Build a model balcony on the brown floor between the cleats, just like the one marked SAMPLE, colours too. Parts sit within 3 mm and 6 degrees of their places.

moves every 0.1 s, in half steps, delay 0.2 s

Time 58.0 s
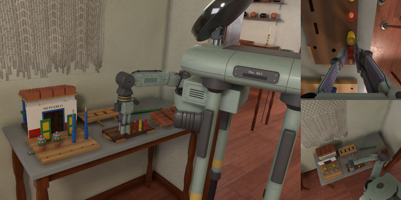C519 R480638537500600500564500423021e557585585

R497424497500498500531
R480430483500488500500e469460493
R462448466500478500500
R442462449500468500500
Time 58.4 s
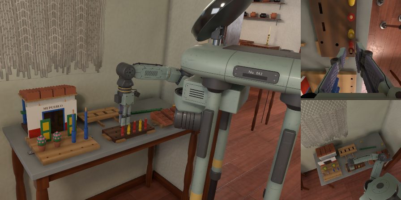C519 R480626537499600500564500423023e556580584

R431472437500464500500
R424482433500462500500e387480479
R425488431500462500500e391484473
R424490433500462500500e395488468
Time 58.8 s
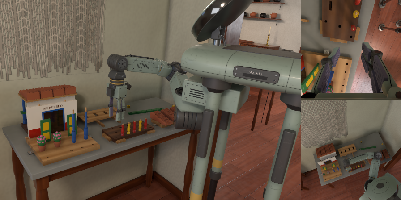C519 R470617527500600500578500438052e540574582

R422490433499462502500e396492462
R420494438499462502500e404496458
R412494444499462502500e406500453
R408498458499462502500e414508453
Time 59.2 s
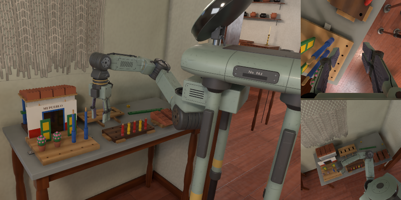C519 R456615515501600500591499458052e517571575

R405502469499462502500e422512454
R402508479499462502500e430514454
R402512485499464502500
R409520491501466502500
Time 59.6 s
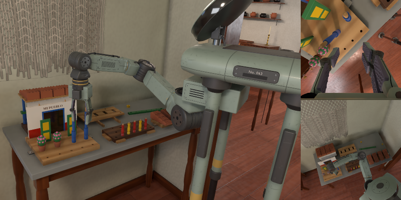C519 R436614504501600500599499488052e499572565

R422528495501470502500
R446532498501478502500
R470532501
R489520503
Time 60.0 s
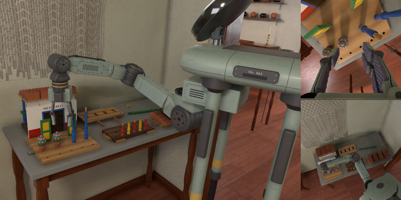C519 R417617501501600500599499512052e486576555

R497508503499500502500
hold
hold
R498510499
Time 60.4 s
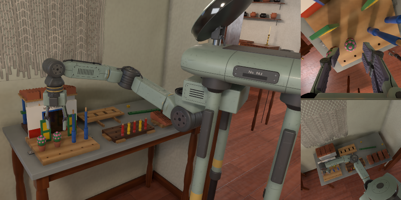C519 R413621501500600500599500517052e484579554

R498522499e501504502
R500544500e502514507
R499558502e502522509
R500562500
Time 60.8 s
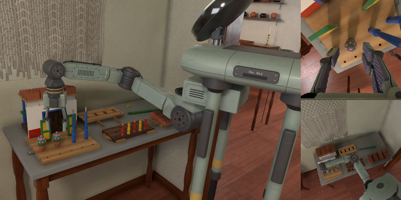C519 R413623501500600500599500517052e484580554

R500550500
R500530500
hold
hold
